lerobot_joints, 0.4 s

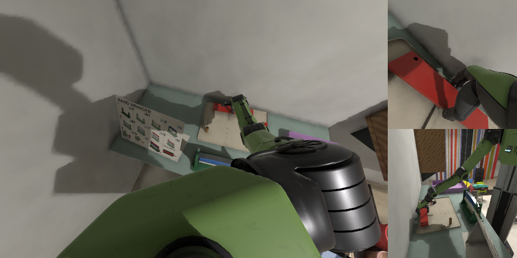R joints 25 23 44 -41 21, 544 -449 37, -14 -12 -98, 87 -48 -7, 52, tips 15 15 124, 23 82 125, 6 82 125, -10 42 57. Torso joints 846. Base. Camera 111 -20 820, 42 -13 -90, -29 -96 0
{"j1.pos": 24.6, "j2.pos": 22.7, "j3.pos": 43.6, "j4.pos": -41.5, "j5.pos": 20.7, "grip.pos": 54, "thumb_x.pos": 15.5, "thumb_y.pos": 15.2, "thumb_z.pos": 124.4, "index_x.pos": 23.5, "index_y.pos": 82.1, "index_z.pos": 125.3, "middle_x.pos": 5.9, "middle_y.pos": 82.0, "middle_z.pos": 125.1, "ring_x.pos": -10.0, "ring_y.pos": 41.6, "ring_z.pos": 56.8, "t1.pos": 846.5, "forward.pos": 0.0, "left.pos": 0.0, "turn_left.pos": 0.0}

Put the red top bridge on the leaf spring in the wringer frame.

{"j1.pos": 24.3, "j2.pos": 22.8, "j3.pos": 44.7, "j4.pos": -42.2, "j5.pos": 20.9, "grip.pos": 38, "thumb_x.pos": 18.2, "thumb_y.pos": 51.9, "thumb_z.pos": 113.4, "index_x.pos": 22.5, "index_y.pos": 61.4, "index_z.pos": 121.3, "middle_x.pos": 5.4, "middle_y.pos": 62.5, "middle_z.pos": 120.1, "ring_x.pos": -10.0, "ring_y.pos": 42.6, "ring_z.pos": 55.8, "t1.pos": 890.9, "forward.pos": 0.1, "left.pos": 0.0, "turn_left.pos": 0.0}
